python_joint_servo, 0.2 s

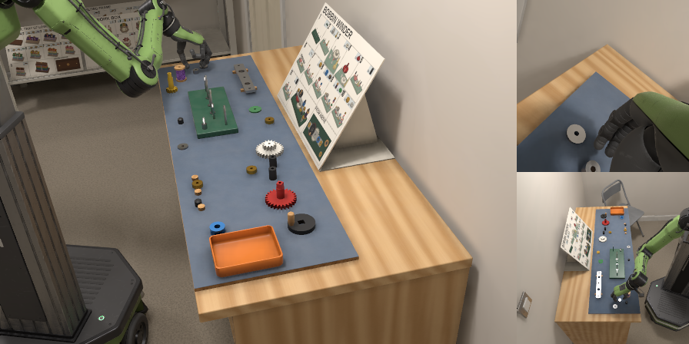R joints 9 33 107 -99 62, 474 -409 42, 0 0 -100, 46 -89 0, 34, tips 15 23 124, 24 71 125, 6 72 125, -10 40 66. Torso joints 700. Base. Camera -1214 -975 780, 81 19 -55, 18 -98 -6
arm.servo_j([0.160, 0.571, 1.874, -1.729, 1.089])
arm.gripper.move(0.034)
arm.move_thumb(0.015, 0.023, 0.124)
arm.move_index(0.024, 0.071, 0.125)
arm.move_middle(0.006, 0.072, 0.125)
arm.move_ring(-0.010, 0.040, 0.066)
torso.move(0.700)
base.move(0.000, 0.000, 0.000)

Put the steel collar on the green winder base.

arm.servo_j([0.143, 0.567, 1.858, -1.691, 1.087])
arm.move_ring(-0.010, 0.040, 0.067)
